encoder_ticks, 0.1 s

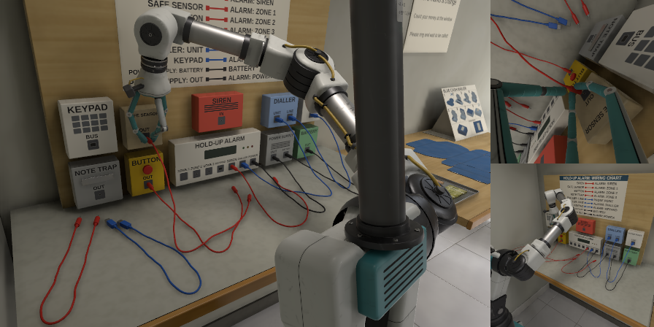R joints 135 18 -99 64 -78 93 -128, 721 -26 195, 29 -4 -96, 95 -12 30, 15, tips 0 -19 167, 10 6 201, -10 5 201. Torso joints 174. Base. Camera -79 362 495, 68 -63 -39, -66 -75 5
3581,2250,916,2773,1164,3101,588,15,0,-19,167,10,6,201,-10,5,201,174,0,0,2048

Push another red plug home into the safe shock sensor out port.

3580,2247,916,2765,1162,3101,582,0,0,-19,167,-4,5,197,4,4,197,174,0,0,2048
